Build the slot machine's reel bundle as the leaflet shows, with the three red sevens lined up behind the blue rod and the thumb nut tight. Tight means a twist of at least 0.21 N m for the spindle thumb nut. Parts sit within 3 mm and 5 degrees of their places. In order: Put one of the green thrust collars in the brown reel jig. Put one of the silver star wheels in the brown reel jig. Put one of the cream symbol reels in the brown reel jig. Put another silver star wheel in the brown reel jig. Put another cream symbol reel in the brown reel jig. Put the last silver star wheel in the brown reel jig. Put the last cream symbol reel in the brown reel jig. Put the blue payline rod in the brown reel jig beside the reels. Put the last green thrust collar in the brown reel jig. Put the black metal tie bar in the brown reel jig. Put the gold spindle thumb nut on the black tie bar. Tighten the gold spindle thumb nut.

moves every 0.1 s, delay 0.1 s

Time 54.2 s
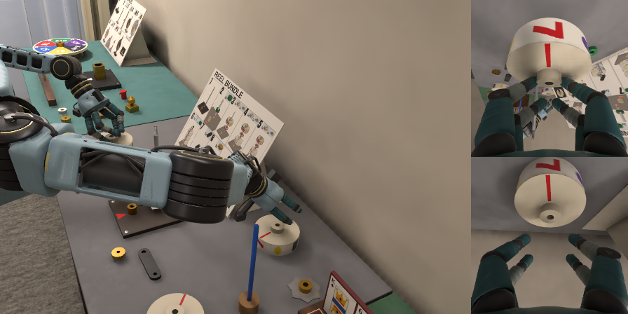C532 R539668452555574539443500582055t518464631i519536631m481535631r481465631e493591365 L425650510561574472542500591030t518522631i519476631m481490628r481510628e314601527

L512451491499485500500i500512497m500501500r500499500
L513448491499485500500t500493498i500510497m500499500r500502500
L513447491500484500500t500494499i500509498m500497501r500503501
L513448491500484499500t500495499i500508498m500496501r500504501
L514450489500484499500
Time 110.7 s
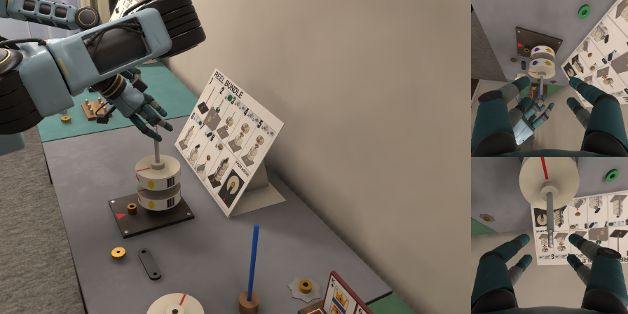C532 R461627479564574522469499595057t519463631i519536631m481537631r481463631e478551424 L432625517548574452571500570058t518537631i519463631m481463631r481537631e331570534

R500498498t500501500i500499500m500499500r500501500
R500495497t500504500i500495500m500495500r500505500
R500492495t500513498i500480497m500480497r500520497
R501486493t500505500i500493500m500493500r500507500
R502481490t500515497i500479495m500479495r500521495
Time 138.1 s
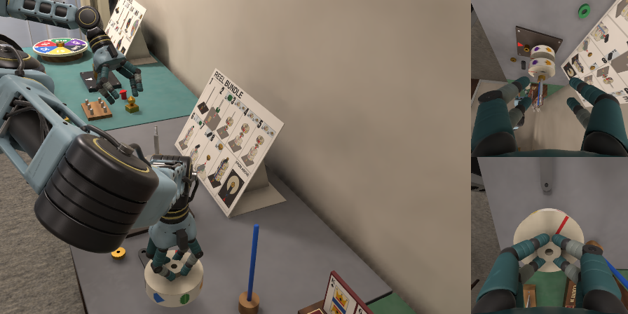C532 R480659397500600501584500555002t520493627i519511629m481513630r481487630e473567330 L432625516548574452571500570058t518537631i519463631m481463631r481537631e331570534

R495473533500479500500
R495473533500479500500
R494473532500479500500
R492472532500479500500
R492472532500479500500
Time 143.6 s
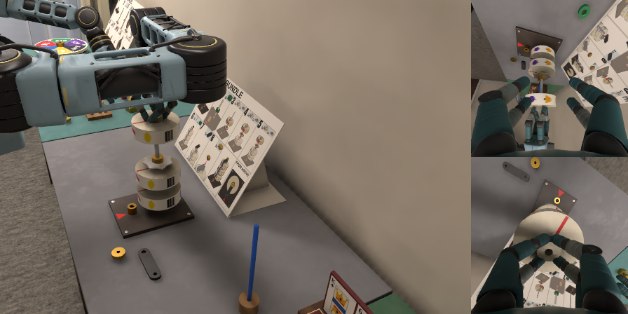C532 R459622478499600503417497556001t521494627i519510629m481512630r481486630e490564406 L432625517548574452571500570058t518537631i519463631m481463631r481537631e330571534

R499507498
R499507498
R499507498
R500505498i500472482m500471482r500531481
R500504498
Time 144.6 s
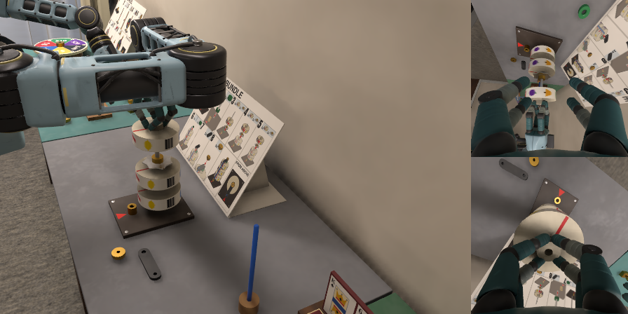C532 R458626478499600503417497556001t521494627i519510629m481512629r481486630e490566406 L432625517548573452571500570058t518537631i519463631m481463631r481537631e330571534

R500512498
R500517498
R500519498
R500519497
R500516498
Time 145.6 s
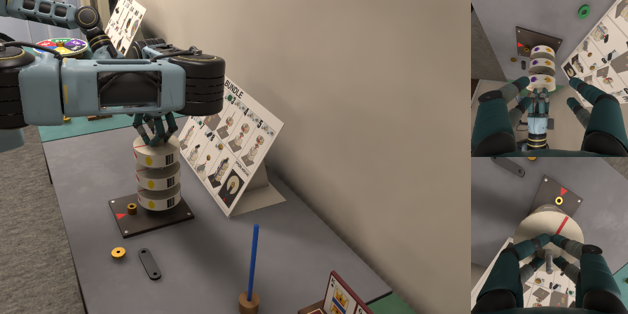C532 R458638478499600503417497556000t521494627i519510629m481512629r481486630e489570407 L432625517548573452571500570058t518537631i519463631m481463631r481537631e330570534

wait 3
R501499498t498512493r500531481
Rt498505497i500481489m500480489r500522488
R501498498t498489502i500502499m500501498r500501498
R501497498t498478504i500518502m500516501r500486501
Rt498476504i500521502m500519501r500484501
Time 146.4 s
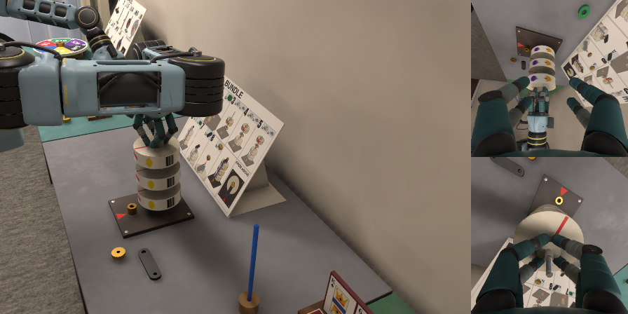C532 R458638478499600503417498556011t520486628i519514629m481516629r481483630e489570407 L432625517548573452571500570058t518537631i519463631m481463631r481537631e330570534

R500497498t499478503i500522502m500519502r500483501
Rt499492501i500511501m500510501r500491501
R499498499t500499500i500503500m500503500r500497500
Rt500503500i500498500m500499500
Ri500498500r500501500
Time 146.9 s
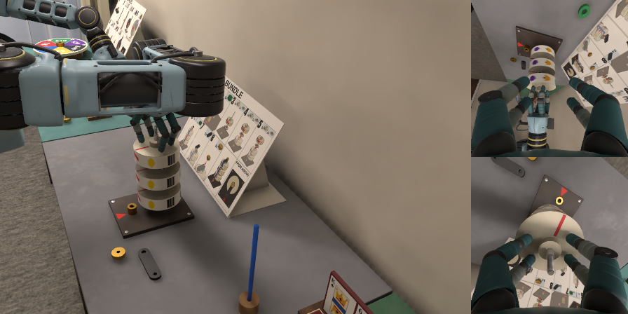C532 R458637478499600503417497556048t519468631i519532631m481532631r481469631e489570407 L432625517548574452571500570058t518537631i519463631m481463631r481537631e330570534

hold
hold
R500501498
R500502498
hold
R500502499
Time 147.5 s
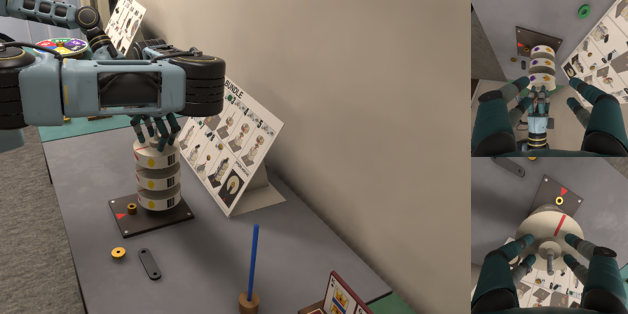C532 R459638478499600503417497556044t519470631i519530631m481531631r481470631e489570407 L432625517548574452571500570058t518537631i519463631m481463631r481537631e330570534

hold
hold
R499501499501501500500
R499501499501503500500
R499501499501505500500
R500502499500506500500
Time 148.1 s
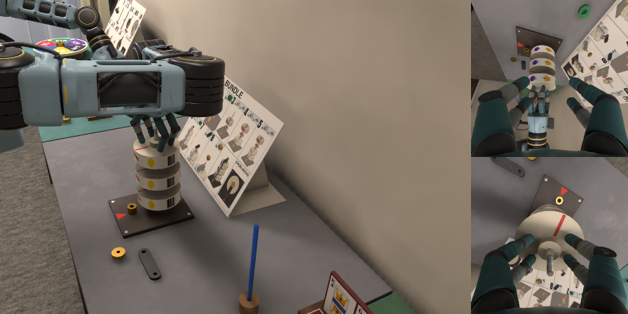C532 R458638478499600503418498557045t519469631i519530631m481531631r481470631e489570407 L432625517548574452571500570058t518537631i519463631m481463631r481537631e330570534

R499502499500506500500
R499502498500505500500
hold
hold
hold
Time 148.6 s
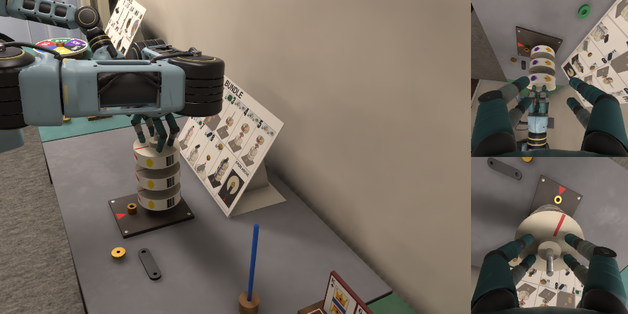C532 R458638478500600503422498563045t519469631i519530631m481531631r481470631e489571407 L432625517548574452571500570058t518537631i519463631m481463631r481537631e330570534

R500501498501502500500t500501500
R500501499501504500500
Ri500499500
R499501499
R499500498
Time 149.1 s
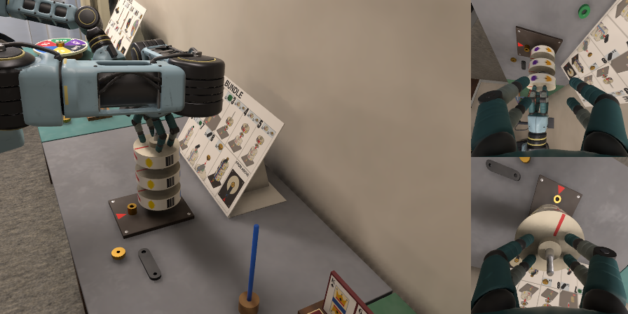C532 R458638478500600503424498565044t519469631i519530631m481531631r481470631e489571407 L432625517548574452571500570058t518537631i519463631m481463631r481537631e330570534

R499497498t500502500
R499492498
R500488498
R500489498t500499500
hold
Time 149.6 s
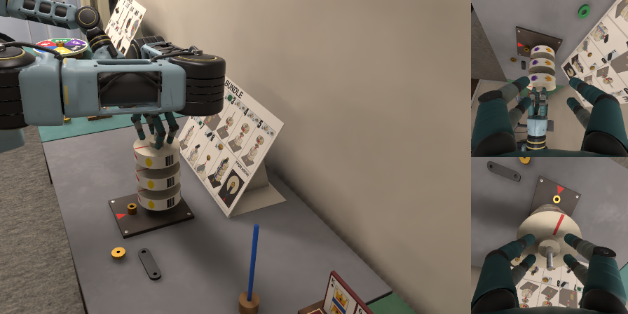C532 R458635478500600503424498566043t519471631i519530631m481531631r481470631e489570407 L432625517548574452571500570058t518537631i519463631m481463631r481537631e330570534

hold
hold
hold
R500495499t500504500i500496500m500495500r500505500
R500489498
R499480498t500501500i500499500m500499500r500501500e501488500
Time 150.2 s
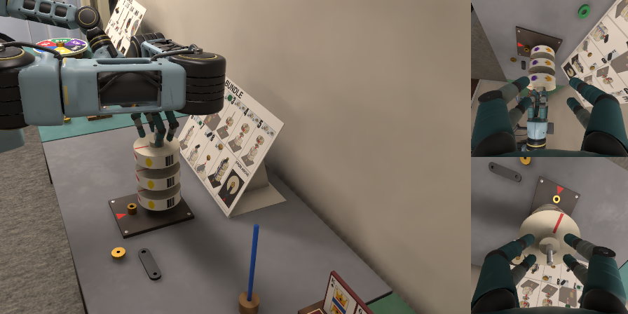C532 R458632478500600503425498566038t519473631i519527631m481527631r481473631e489569406 L432625517548574452571500570058t518537631i519463631m481463631r481537631e330570534

R501472496t500507499i500489498m500490498r500510498
R508466489t500501500i500499500m500499500r500501500
R517464480t500506499i500491498m500490498r500510498
R526471469499501500500t500498501i500503501m500502501r500498501
R533480460498501501500
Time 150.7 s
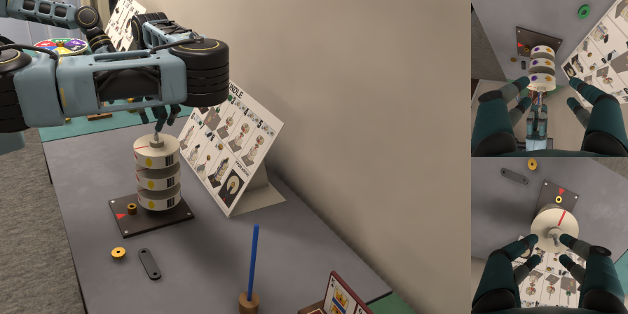C532 R463620472500600504425498566028t519477631i519521630m481521630r481479630e492562399 L432625517548573452571500570058t518537631i519463631m481463631r481537631e330571534

R538488456
R540492454t500499500e508497449
R541495454498501500500 Le504498501
R541496453497501500500r500499500e501498450
R541499453
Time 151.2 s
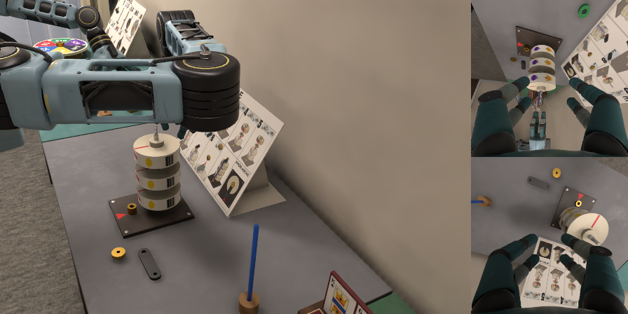C532 R481616451499600502426498567034t519475631i519525631m481525631r481475631e495562377 L432625517548574452571500570058t518537631i519463631m481463631r481537631e331570534

R541499452
R540501450
R540502449
R540505450
R539508452
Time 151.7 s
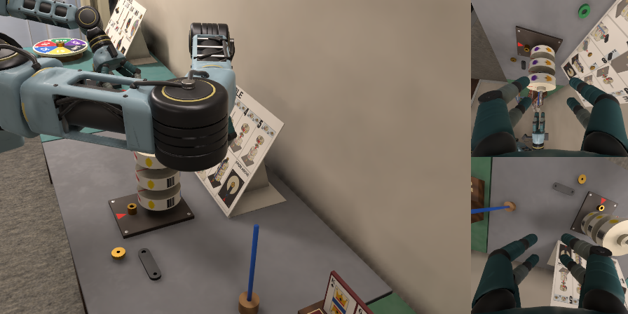C532 R496616432499600501426498567034t519475631i519525631m481525631r481475631e490563355 L432625517548574452571500570058t518537631i519463631m481463631r481537631e331569534

R538510454
R537511455
R537512454
R537512453
R535511456
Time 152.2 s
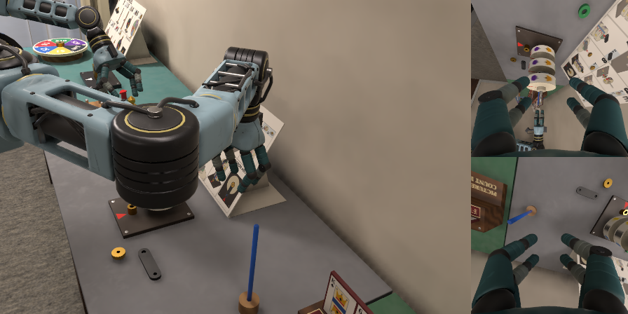C532 R514622410498600501426498567034t519475631i519525631m481525631r481475631e482564341 L432625517548574452571500570058t518537631i519463631m481463631r481537631e331569534

R531510461
R523507471
R515505481
hold
R502501496
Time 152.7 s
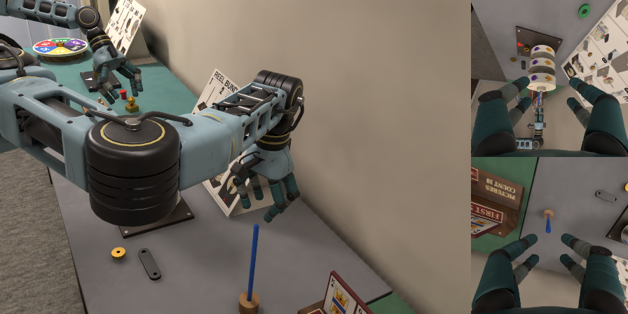C532 R522625400499600500426499567034t519475631i519525631m481525631r481475631e478564336 L432625516548574452571500570058t518537631i519463631m481463631r481537631e331569534

hold
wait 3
R499499500
R498499501
hold
hold
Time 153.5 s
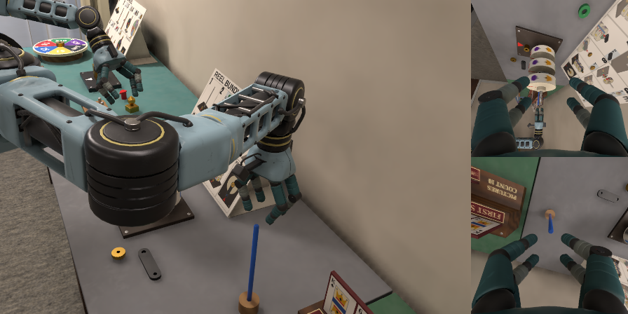C532 R522625400499600500426499567034t519475631i519525631m481525631r481475631e479564336 L432625516548574452571500570058t518537631i519463631m481463631r481537631e331569534

hold
hold
R499503500
R499507500
R498513501
R497518501
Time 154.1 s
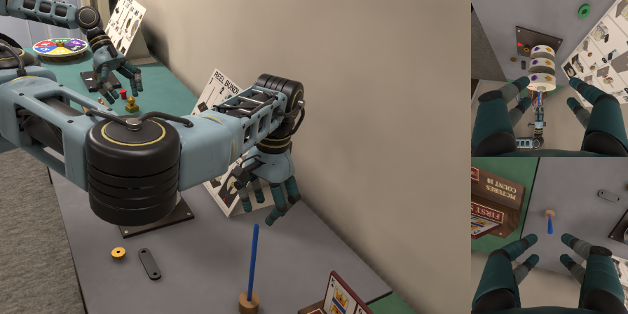C532 R522627400499600500426499567034t519475631i519525631m481525631r481475631e479565337 L432625516548574452571500570058t518537631i519463631m481463631r481537631e331569534

R497521501
R498521501
R498519500
R498516500
R498512500
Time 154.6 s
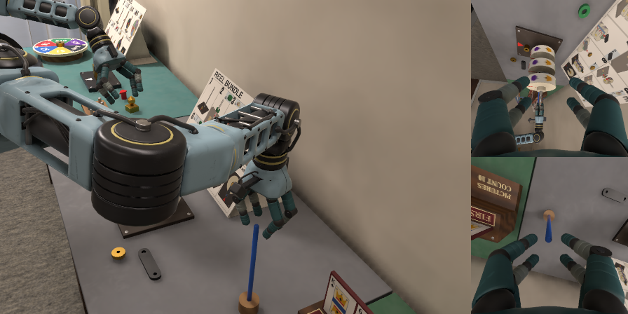C532 R521636400499600500426499567034t519475631i519525631m481525631r481475631e480566338 L432625516548574452571500570058t518537631i519463631m481463631r481537631e331569534

R498508500
R499504500
hold
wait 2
R500499499t500505500i500494500m500495500r500505500
R501499498
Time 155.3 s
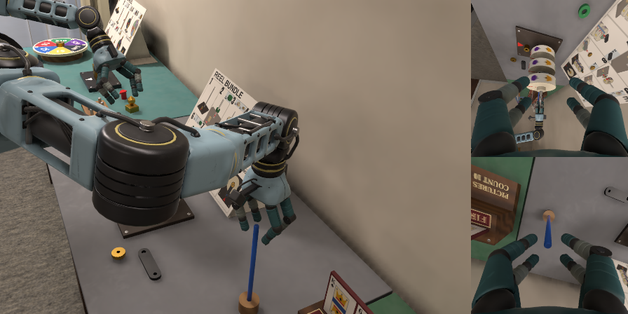C532 R521638401499600500426499567034t519475631i519525631m481525631r481475631e480566338 L432625516548574452571500570058t518537631i519463631m481463631r481537631e331569534

Rt500505500m500495500r500505500
R500499499t500505500i500494500m500495500r500505500
Rt500505500i500494500m500495500r500505500
Rt500505500m500495500r500505500
Rt500505500i500494500m500495500r500505500
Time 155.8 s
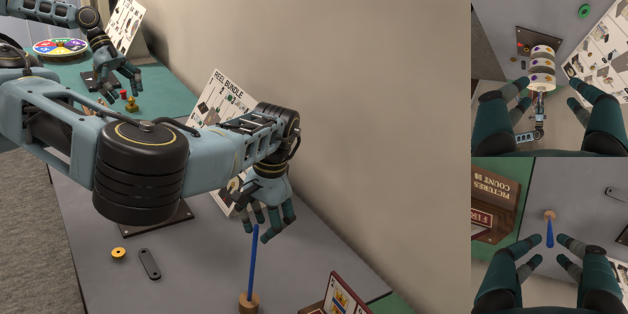C532 R522638400499600500426499567016t519484631i519516631m481517631r481483631e480566338 L432625516548574452571500570058t518537631i519463631m481463631r481537631e331569534

Rt500505500i500494500m500495500r500505500
Rt500505500i500494500m500495500r500505500
Rt500505500i500494500m500495500r500505500
Rt500501500i500499500m500495500r500505500
Rm500495500r500505500
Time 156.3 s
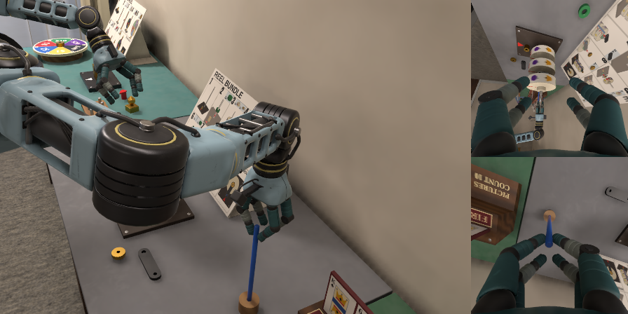C532 R522638400499600500426499567007t519488632i519511632m481510631r481490631e480566338 L432625516548574452571500570058t518537631i519463631m481463631r481537631e331569534

Rt500500499m500495500r500505500
Rt500503499i500496499m500499500r500501500
Rt500509497i500487495m500492496r500508496
Rt500512495i500482492m500487493r500513493
R499498499m500487493r500513493
R499497499t500511495i500482491m500487493r500513493
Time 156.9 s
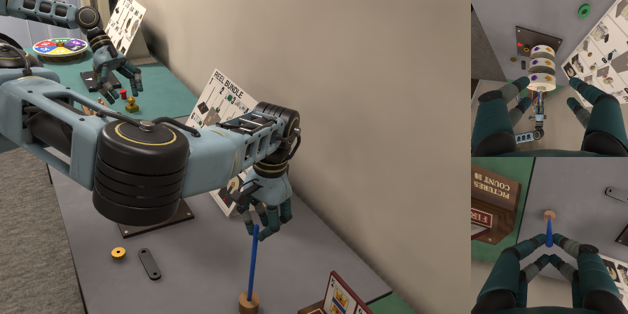C532 R522638400499600500426499567004t519490631i519510632m481506630r481494630e480566338 L432625516548574452571500570058t518537631i519463631m481463631r481537631e331569534

R499495499m500487493r500513493
R499492499t500511495i500481491m500486493r500514493
R499490500
R499488500t500512495i500480490m500486492
R498486499m500485492r500515492
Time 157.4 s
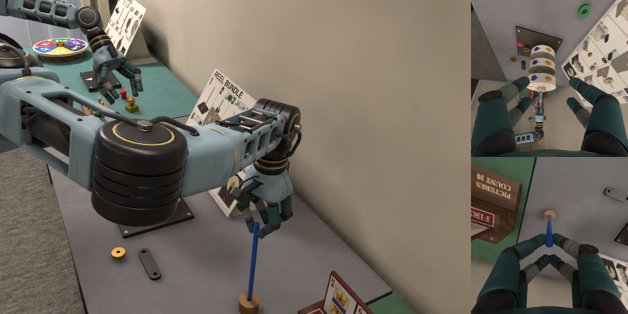C532 R522635400499600500426499567004t519490631i519510632m481505630r481494630e480566338 L432625516548574452571500570058t518537631i519463631m481463631r481537631e331569534

R498484499i500479490
R498483499t500513494i500479489m500484491r500516491
R498483499499500500500
R499485500i500478489m500483491r500517491
R499487500t500514494
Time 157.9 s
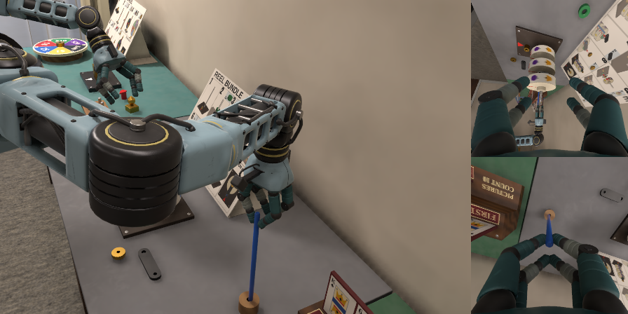C532 R522629400499600500426499567004t519490631i519510632m481505630r481494630e479565337 L432625516548574452571500570058t518537631i519463631m481463631r481537631e331569534

R499491500i500477488m500482490r500518490
hold
Rt500515493i500476487
Rm500481489r500519489
Ri500475486
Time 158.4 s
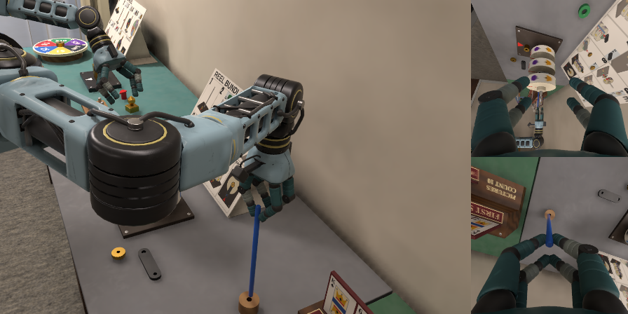C532 R522626400499600500426500567003t519490631i519510632m481505630r481495630e479565337 L432625516548574452571500570058t518537631i519463631m481463631r481537631e331569534

hold
R498499500t500516492i500474485m500480488r500520488
R496499502m500479488r500521488
R492498504m500479487r500521487
R486497509t500517492i500473484m500478487r500522487
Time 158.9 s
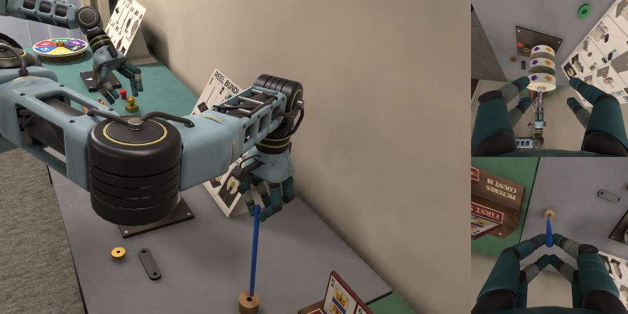C532 R521626400499600500426500567003t519490631i519510632m481505630r481495630e479565337 L432625516548574452571500570058t518537631i519463631m481463631r481537631e331569534

R479497514501500500500
R470496521
R463495526501500501500
R460494528501500501500
R459495528
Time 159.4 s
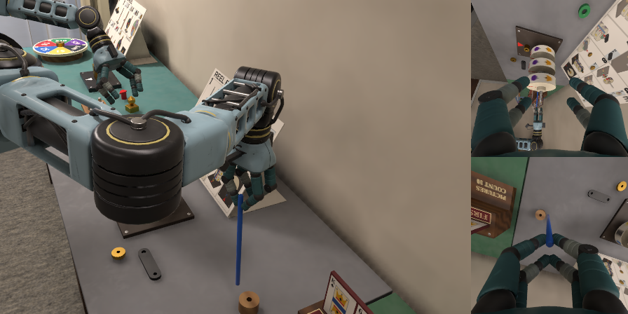C532 R509624410499600500426499567003t519490631i519510632m481505630r481495630e480565339 L432625516548574452571500570058t518537631i519463631m481463631r481537631e331569534

R458496529
R458497529501500501500
R458498530
R458498530e515500526
R458498530
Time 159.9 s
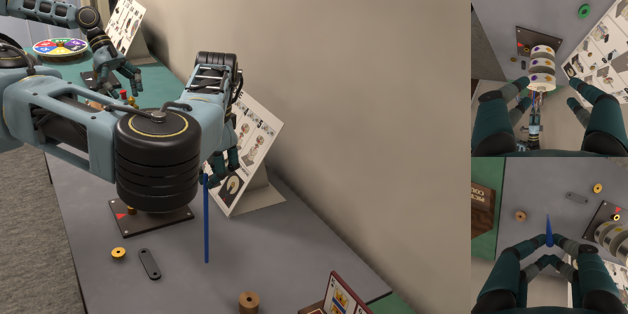C532 R493624422499600501426498567003t519490631i519510632m481505630r481495630e486566347 L432625516547574452571500570058t518537631i519463631m481463631r481537631e331569534

R458497530
R457498530
R457498530
R456498530
R456498530
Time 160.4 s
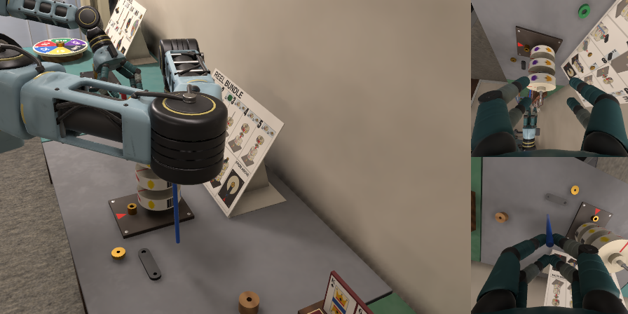C532 R476623436499600501426498567003t519490631i519510632m481505630r481495630e492567363 L432625517548574452571500570058t518537631i519463631m481463631r481537631e331569534

R457499530
R458501529
R459501530e500501551
R460501531
R461502533
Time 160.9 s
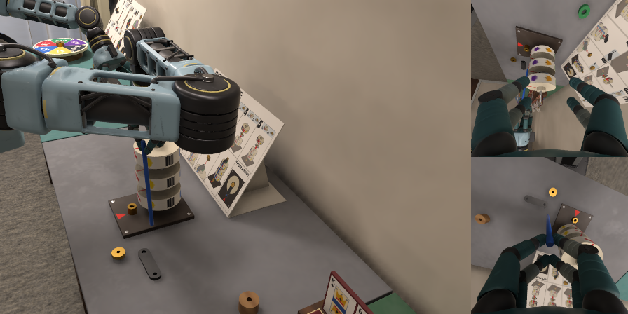C532 R458623451498600501426498567003t519491631i519510632m481505630r481495630e494568385 L432625517548574452571500570058t518537631i519463631m481463631r481537631e331569534

R463503533
R466503534
R471503534
R483504531
R494505526
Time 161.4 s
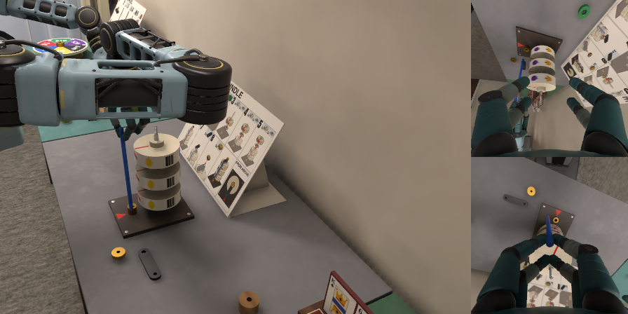C532 R443625468498600500426498567003t519491631i519510632m481505630r481495630e490570406 L432625517548574452571500570058t518537631i519463631m481463631r481537631e331569534

R502504518
R504503510
R503502504
hold
hold
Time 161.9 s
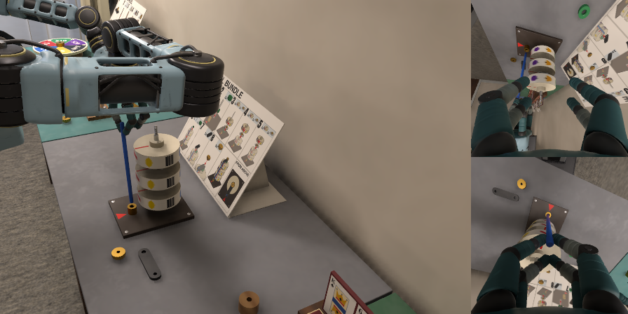C532 R444626473498600501426498567003t519491631i519510632m481505630r481495630e488571409 L432625517548574452571500570058t518537631i519463631m481463631r481537631e331569534

hold
hold
hold
R501499497
hold
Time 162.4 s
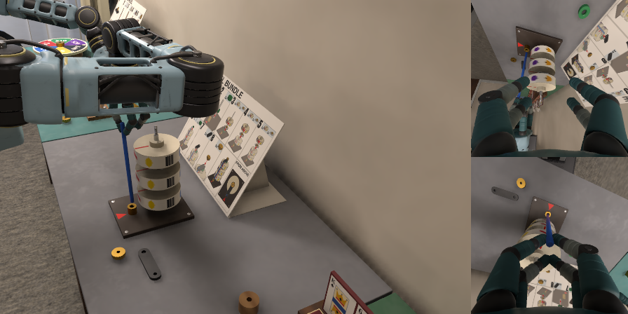C532 R444626473498600501426498567003t519491631i519510632m481505630r481495630e488571409 L432625517548574452571500570058t518537631i519463631m481463631r481537631e331569534

R501499497
Rt500516493i500472483
hold
hold
R500503499
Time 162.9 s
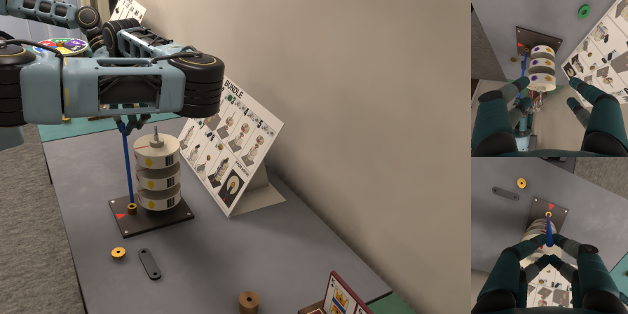C532 R445626473498600501426498567003t519490631i519509631m481505630r481495630e488571408 L432625517548574452571500570058t518537631i519463631m481463631r481537631e331569534

R500507498
R500509498501500501500
R500508499
R500505499
hold
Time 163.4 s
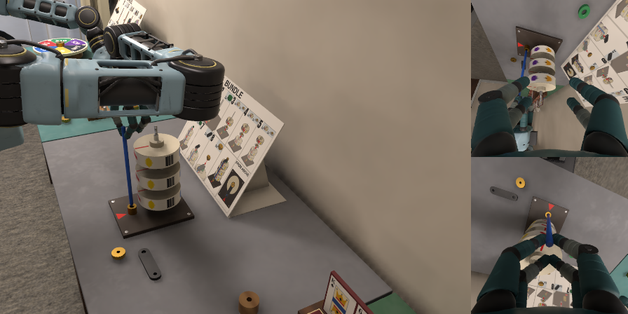C532 R445629473497600502426497567003t519490631i519509631m481505630r481495630e488572408 L432625517548574452571500570058t518537631i519463631m481463631r481537631e331569534

hold
hold
R500500498
R500501498
R500502498
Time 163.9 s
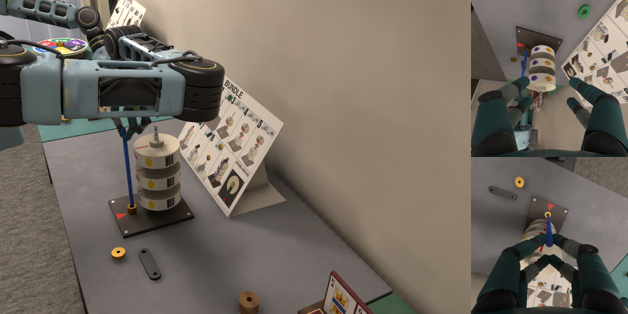C532 R445630473497600502426497567003t519490631i519509631m481505630r481495630e488573408 L432625517548574452571500570058t518537631i519463631m481463631r481537631e331569534

R500502498
R501503499
R501503499e500498502
R500504499
R500504499
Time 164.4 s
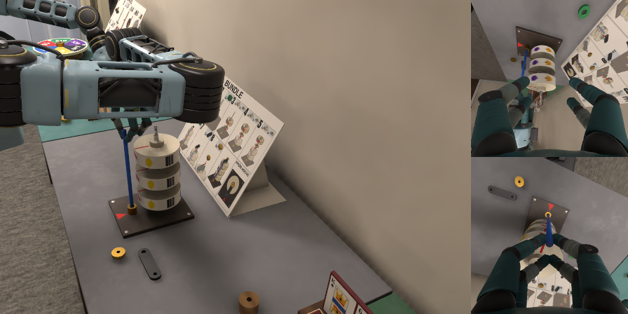C532 R445631473497600502426497567003t519490631i519509631m481505630r481495630e489573408 L432625517548574452571500570058t518537631i519463631m481463631r481537631e330570534

R500505498
R500506498
R500507498
R499506499
R499504499
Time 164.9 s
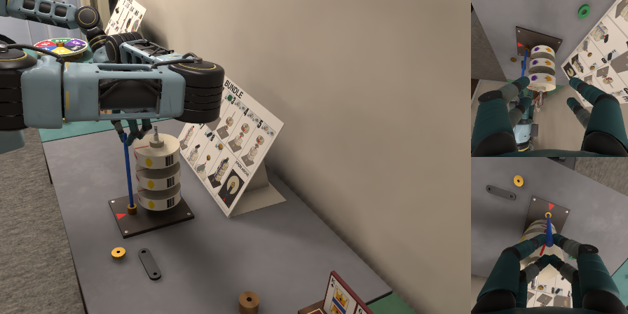C532 R445634473497600502426497567003t519490631i519509631m481505630r481495630e488574408 L432625517548574452571500570058t518537631i519463631m481463631r481537631e330570534

hold
hold
hold
R500501498
R500503498
R500505498
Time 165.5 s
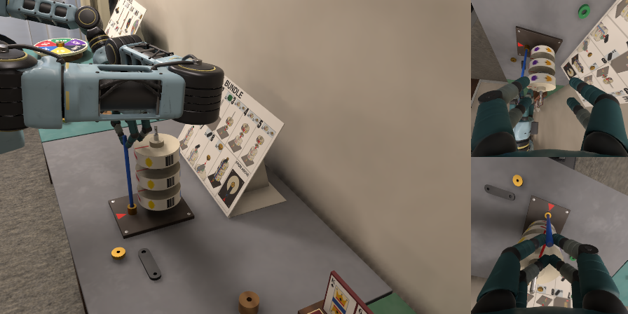C532 R445635473497600502426497567003t519490631i519509631m481505630r481495630e488574408 L432625517548574452571500570058t518537631i519463631m481463631r481537631e330570534

R500505498
R500505498
R500506498
hold
hold
